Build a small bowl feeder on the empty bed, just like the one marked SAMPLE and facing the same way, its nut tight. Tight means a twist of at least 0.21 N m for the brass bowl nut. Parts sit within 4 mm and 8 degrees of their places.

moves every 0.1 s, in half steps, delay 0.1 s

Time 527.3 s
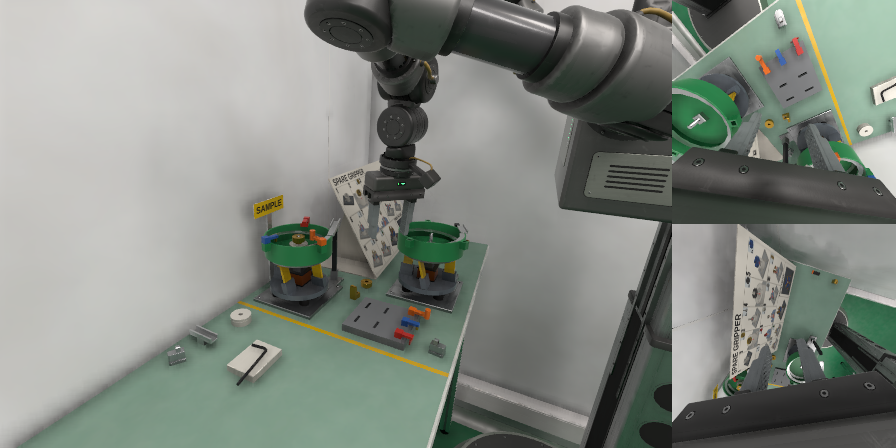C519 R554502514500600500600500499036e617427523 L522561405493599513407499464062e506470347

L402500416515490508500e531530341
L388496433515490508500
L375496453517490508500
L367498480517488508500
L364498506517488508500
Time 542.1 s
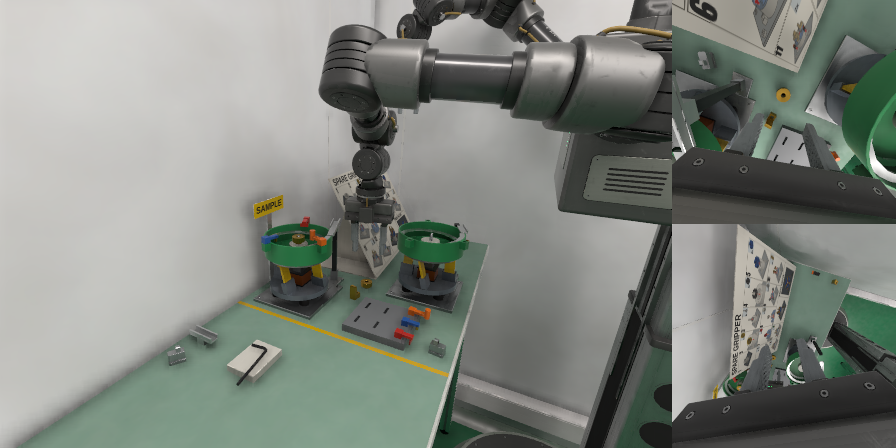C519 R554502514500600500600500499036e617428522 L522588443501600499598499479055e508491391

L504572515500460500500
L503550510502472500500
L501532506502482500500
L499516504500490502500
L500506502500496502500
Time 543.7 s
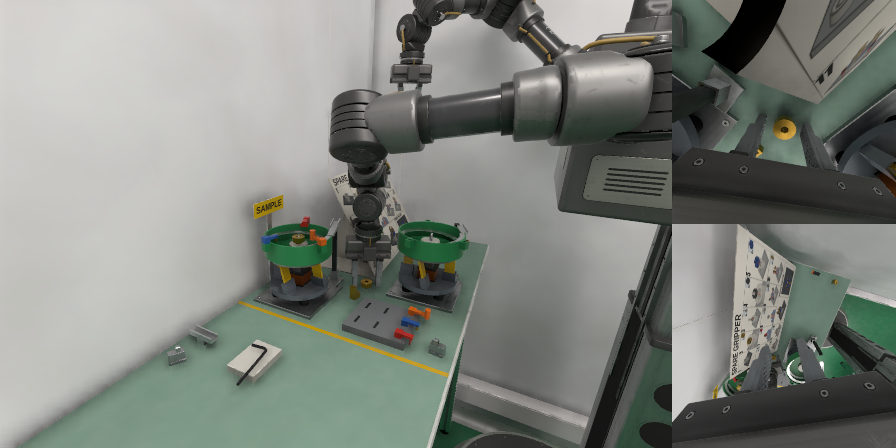C519 R554502514500600500600500499036e617428522 L522609446500600500600500503048e511508396

L500500500
hold
hold
L500500500500500500460
L500500500500500500460
L500500500500500500460
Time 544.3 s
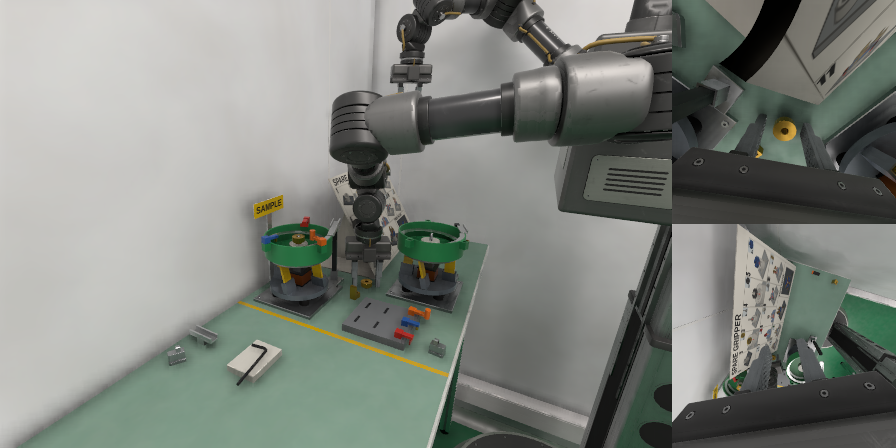C519 R554502514500600500600500499036e617428522 L522609447500600500600500503037e511508396

L500500500500500500470
hold
hold
L500486498
L501458496
L501426490
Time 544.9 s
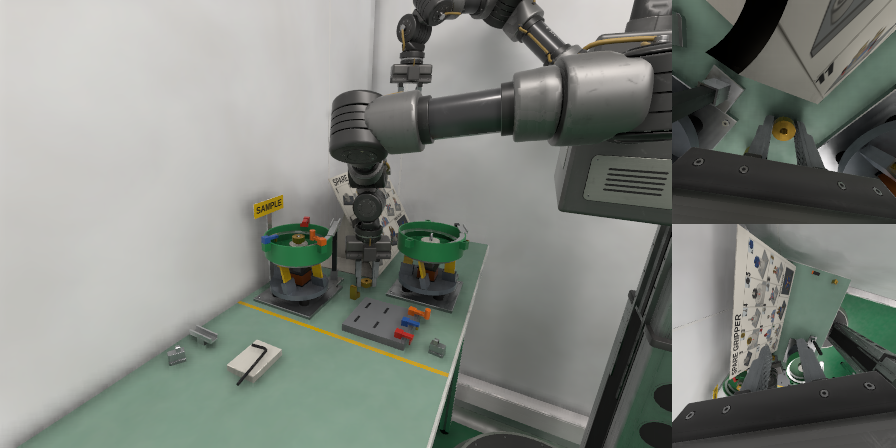C519 R554502514500600500600500499036e617428522 L522604446500600500600500503029e510506395

L503400478
L504386468
L505376462e485400458
L507376461e495388463
L513376461e503384464
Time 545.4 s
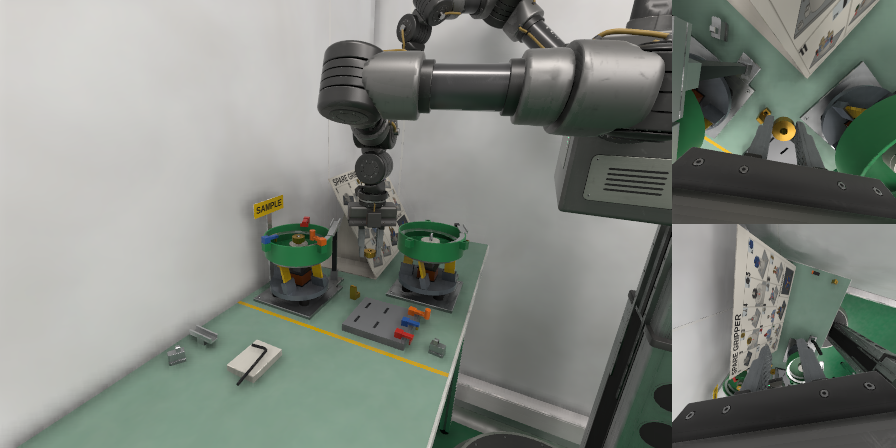C519 R554502513500600500600500499036e617428522 L523579439499600501600501503029e507485386

L536392469e512390473
L567414481e520410499
L595450500e524446533
L612488521e527484570
L617512534
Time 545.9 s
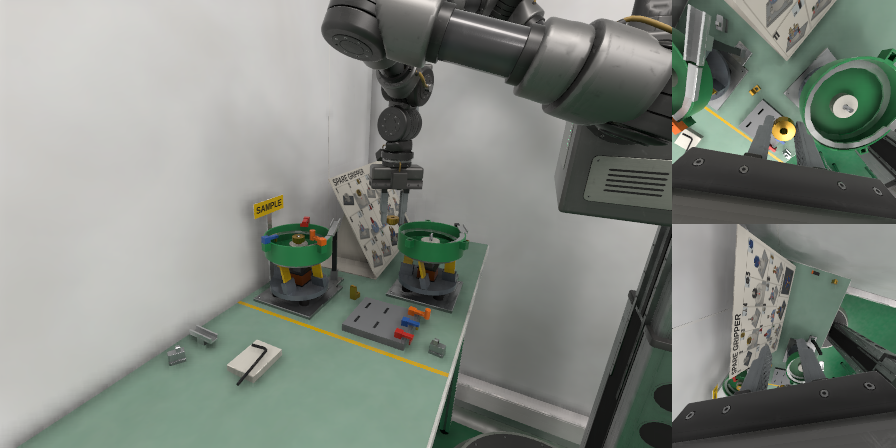C519 R554502513500600500600500499036e617428522 L542562437499600500600501503029e511467389

L614516537
L597510533500500498500
L572510522
L543512508
L514514500
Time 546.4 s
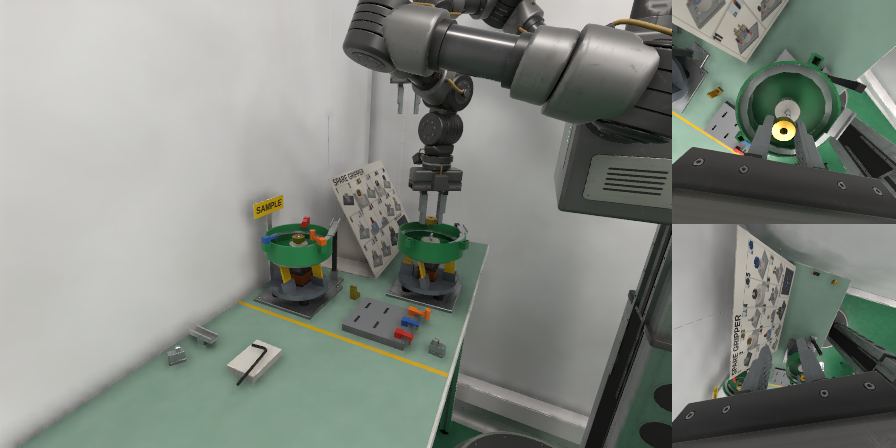C519 R554502514500600500600500499036e617428522 L561565443500600500600500503029e519470407

L496512497
hold
hold
hold
hold
